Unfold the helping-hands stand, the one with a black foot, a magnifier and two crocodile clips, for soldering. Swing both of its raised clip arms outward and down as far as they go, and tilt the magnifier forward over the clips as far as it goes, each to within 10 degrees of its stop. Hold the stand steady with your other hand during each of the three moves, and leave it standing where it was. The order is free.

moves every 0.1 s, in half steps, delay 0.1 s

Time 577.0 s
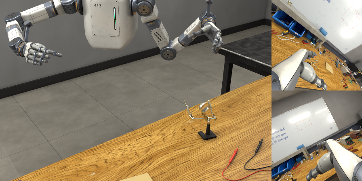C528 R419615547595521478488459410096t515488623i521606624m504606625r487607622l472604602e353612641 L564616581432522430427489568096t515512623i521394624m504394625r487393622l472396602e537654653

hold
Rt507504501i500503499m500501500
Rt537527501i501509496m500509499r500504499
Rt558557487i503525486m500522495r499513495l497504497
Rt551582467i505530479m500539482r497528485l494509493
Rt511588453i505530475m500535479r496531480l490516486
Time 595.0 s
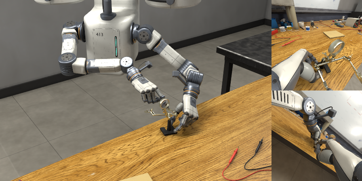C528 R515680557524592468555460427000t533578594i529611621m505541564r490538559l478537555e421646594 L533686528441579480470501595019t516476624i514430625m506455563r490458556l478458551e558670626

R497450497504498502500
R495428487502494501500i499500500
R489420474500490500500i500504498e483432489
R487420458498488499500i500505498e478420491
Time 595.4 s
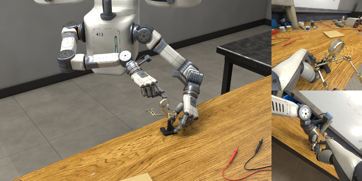C528 R514671556524592470557462427000t533578594i529605624m505541564r490538559l478537555e420641593 L533686528441579480470501595019t516476624i514430625m506455563r490458556l478458551e558670626

R487432443498486499500e483424495 Le499500502
R489452426499484497500e494444500
R491472416499484497500
R497494421497488497500
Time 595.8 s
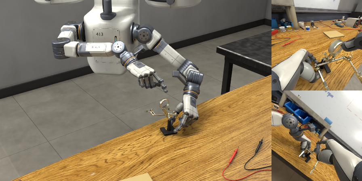C528 R511657545527592472564461434000t533578594i529610622m505541564r490538559l478537555e416626592 L533686528441578480470501595019t516476624i514430625m506455563r490458556l478458551e558669626

R503514441497492497500
R505530467
R503532488
R498524504
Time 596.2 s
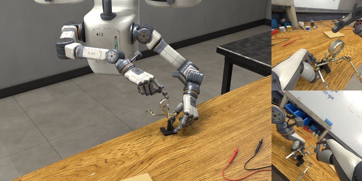C528 R511658532530592473568460439000t533578594i529610622m505541564r490538559l478537555e421628592 L533686528441579480470501595019t516476624i514430625m506455563r490458556l478458551e558669626

R493514512500498500500
R492506525502500501500
R491504537
R488506545501500503500i500499500e468494500
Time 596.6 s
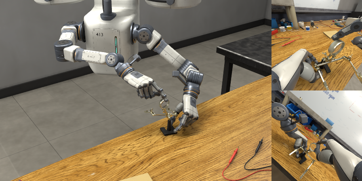C528 R510661534531591473568459439000t533578594i529610622m505541564r490538559l478537555e418630592 L533686528441579480470501595019t516476624i514430625m506455563r490458556l478458551e558669626

R487514547i501499500
R487522542503500503500i501498501
R487528538i501496501e475524503
R489526528501498503500e484524502
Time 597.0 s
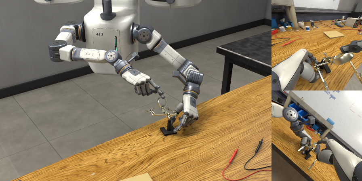C528 R507664544529592474568461438000t533578594i528614620m505541564r490538559l478537555e411630592 L533686528441579480470501595019t516476624i514430625m506455563r490458556l478458551e558669626

R493520517i501494502
R497512507502498501500i501494502
R500504500
R506492496502502501500
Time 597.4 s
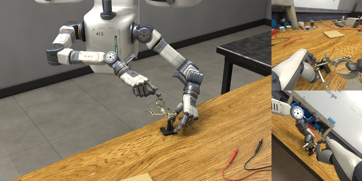C528 R506668548529592474569462438000t533578594i529612620m505541564r490538559l478537555e409634592 L533686528441579480470501595019t515476624i514430625m506455563r490458556l478458551e558669626

R511478494i500494503
R503460493500500500500i500495502
R490450492498496499500i499500500
R491468496i499503499
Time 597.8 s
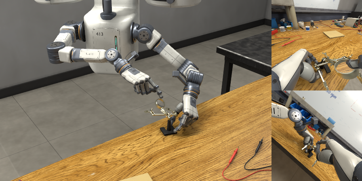C528 R507664548528593475568462437000t533578594i529607622m505541564r490538559l478537555e410631592 L533686528441578480470501595019t516476624i514430625m506455563r490458556l478458551e558669626

R498490499
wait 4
R501502498
hold
hold
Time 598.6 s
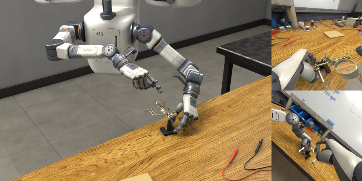C528 R506659547529592475569462439000t533578594i528609622m505541564r490538559l478537555e409629592 L533686528441578480470501595019t516476624i514430625m506455563r490458556l478458551e558669626

R498500499 L502512501
R493490501502502501500 L509510499
R488478504500504500500 L520510498
R480472507500506500500 L539510494
R470472509502508501500 L552510489
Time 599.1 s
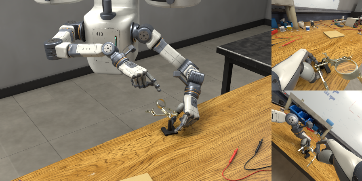C528 R504656548529592474568462438000t533578594i528609622m505541564r490538559l478537555e408628592 L534686527441578481470501595019t516477624i514431625m506455563r490458556l478458551e559669625

R465472512500508500500 L562510486
R462476515500508500500e467480508 L568510487
R459482516501508503500 L571510486503498499500
R457486515501508503500 L571510486
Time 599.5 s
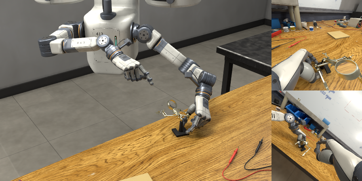C528 R497651550527592473564461434000t533578594i528609622m505541564r490538559l478537555e401624593 L546685525441578481470501596019t516477624i515431625m506455563r490458556l478458551e560666623

R457488515500506500500 L569512485
R457490515500506500500 L566512486
R457492515502508501500 L562512486
R460494514502508501500 L552512489
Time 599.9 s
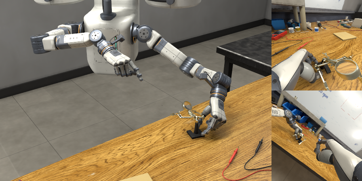C528 R487648554525592471561462430000t533578594i528609622m505541564r490538559l478537555e393622596 L560685522441578480470501595019t516477624i515431625m506455563r490458556l478458551e560662616

R468496511 L540512492
R480498507500504500500 L528512494
R490500503 L516512498
L508512501
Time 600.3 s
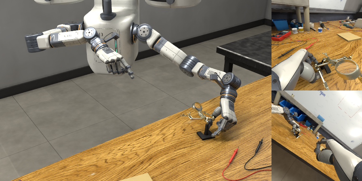C528 R480646557524592470557462428000t533578594i528609622m505541564r490538559l478537555e387622599 L569685520440578480470501595019t516477624i515431625m506455563r490458556l478458551e559658610

hold
hold
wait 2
L502510501t502475493i504522493m500500501r500499500l500500501
L500508500t500491498i502507499m500501505r500501502
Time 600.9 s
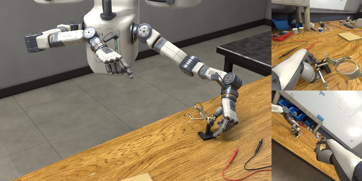C528 R479647557524592470557462427000t533578594i528609622m505541564r490538559l478537555e386622599 L569685519441578480470501595019t516477624i515431625m506455563r490458556l478458551e559657610

L498504499503500499500t499509500i500489501m500501509r500501505l501502504
L498502499t498515500i499482500m500499508r500502509l501503507
L500500500t498518500i499479500m500500506
L507496503t499515500i500488500m500500504
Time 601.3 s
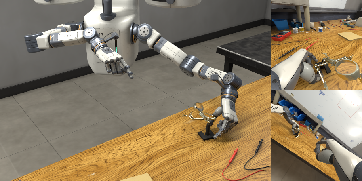C528 R479647557524592470557462427000t533578594i528609622m505541564r490538559l478537555e386622599 L569686519441579481470500595035t515487624i515419625m506456571r490460563l479461556e559657610

L527486509500496500500t500504500i500498500r500500502l500500502
L545476516500490500500
L560462522500486500500t500497500
L570450524500484500500
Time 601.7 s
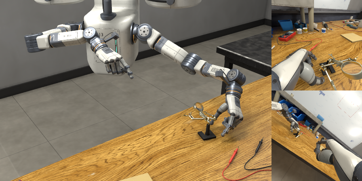C528 R479647557524592470557462427000t533578594i528609622m505541564r490538559l478537555e386622599 L576682522442579478465500594045t515494624i515413625m506456574r490460566l478461559e560655611

L572440525500482500500t500499500
L566436523500482500500
L549448518501486498500
L532464511501490498500
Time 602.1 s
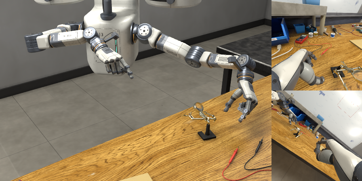C528 R479647557524592470557462427000t533578594i528609622m505541564r490538559l478537555e386622599 L590670526445578471454500589044t515493624i515413625m506456574r490460566l478461559e565647613

L517482507
hold
hold
hold
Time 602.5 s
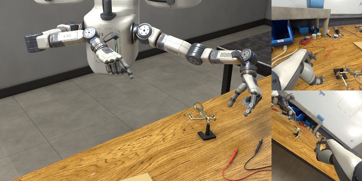C528 R479647557524592470557462427000t533578594i528609622m505541564r490538559l478537555e386622599 L594665528447579469450500587044t515493624i515413625m506456574r490460566l478461559e566644613

hold
hold
hold
hold
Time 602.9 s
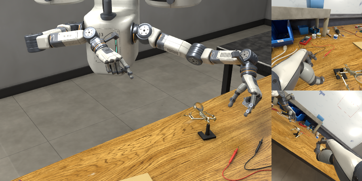C528 R479647557524592470557462427000t533578594i528609622m505541564r490538559l478537555e386622599 L594665528447579469450500587044t515493624i515413625m506456574r490460566l478461559e566644613

hold
hold
hold
hold
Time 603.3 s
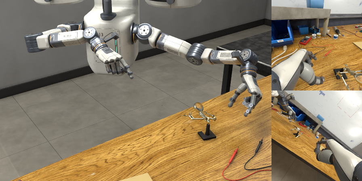C528 R479647557524592470557462427000t533578594i528609622m505541564r490538559l478537555e386622599 L594665528447579469450500587044t515493624i515413625m506456574r490460566l478461559e566644613

done
